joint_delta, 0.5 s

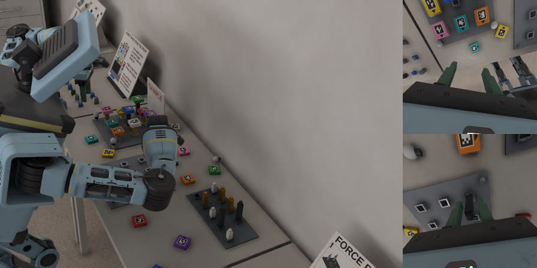R joints 102 28 -79 101 78 -96 72, 490 -100 61, 0 0 -100, -1 -100 0, 34. L joints 144 71 -99 132 -72 96 31, 361 304 208, 0 0 -100, -50 -86 0, 58. Torso joints 403. Base. Camera -59 -1319 1114, 43 72 -55, 88 -48 6

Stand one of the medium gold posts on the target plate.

R522500520505525473505500
